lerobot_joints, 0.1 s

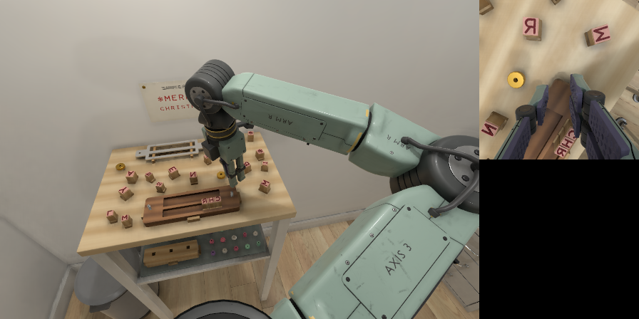R joints 71 105 -71 124 -75 100 116, 610 -69 71, 7 -14 -99, -87 -49 0, 25. Torso joints 579. Base. Camera 237 -16 473, 72 -14 -68, -19 -98 0
{"j1.pos": 71.1, "j2.pos": 105.0, "j3.pos": -71.5, "j4.pos": 124.0, "j5.pos": -75.1, "j6.pos": 100.4, "j7.pos": 116.3, "grip.pos": 20, "t1.pos": 578.6, "forward.pos": 0.0, "left.pos": 0.0, "turn_left.pos": 0.0}

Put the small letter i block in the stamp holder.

{"j1.pos": 73.8, "j2.pos": 104.6, "j3.pos": -72.1, "j4.pos": 120.8, "j5.pos": -75.5, "j6.pos": 99.0, "j7.pos": 101.5, "grip.pos": 23, "t1.pos": 576.7, "forward.pos": -0.1, "left.pos": -0.2, "turn_left.pos": 0.0}
